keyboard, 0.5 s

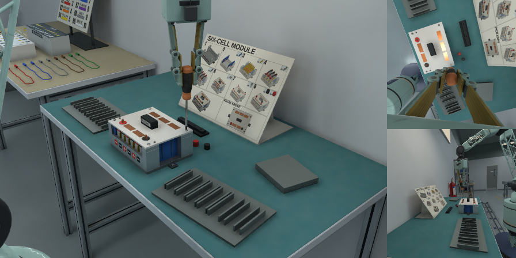R -19 403 1096, 0 100 0, 97 0 25, 29. Camera 668, 0 46 89, 100 0 0

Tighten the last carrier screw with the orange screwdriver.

> d1 s2 e25 x15
